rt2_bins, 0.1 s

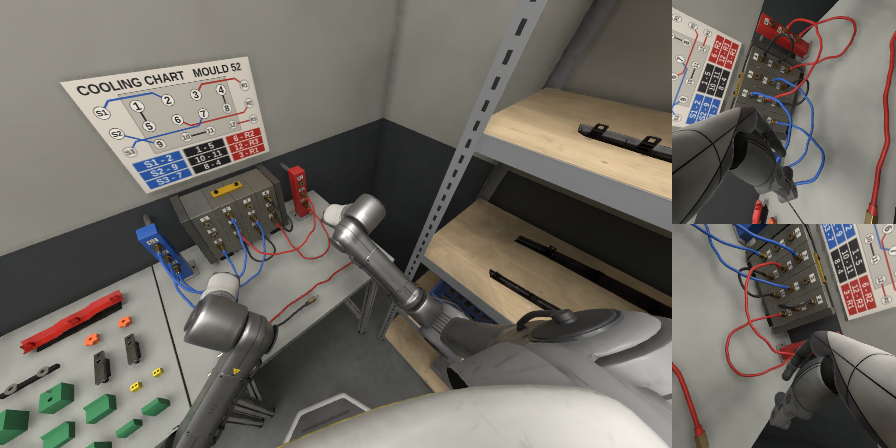R 604 -198 160, 31 -34 -89, 75 67 1, 10, tips 17 32 122, 18 69 124, 7 47 80, -11 43 71. L 461 173 152, 17 45 -88, -97 23 -7, 6, tips 17 -34 122, 18 -67 124, 7 -47 81, -11 -44 72. Base. Camera 130 -26 714, 65 -22 -73, -32 -95 0

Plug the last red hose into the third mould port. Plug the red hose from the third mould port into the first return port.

0 122 121 122 129 127 118 231 128 128 128 128 128 128 128 128 128 128 128 128 120 131 120 126 130 138 240 128 128 128 128 128 128 128 128 128 128 128 128 128 128 128
